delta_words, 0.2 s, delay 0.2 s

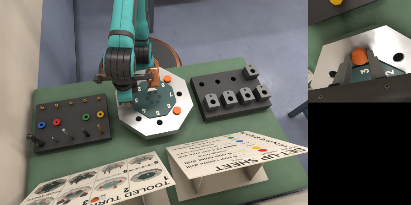R -86 685 371, 0 100 0, -13 0 99, 31. Camera 777, 2 88 47, 100 -3 0

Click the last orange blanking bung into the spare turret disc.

R up 3 tipaway 0 close 1
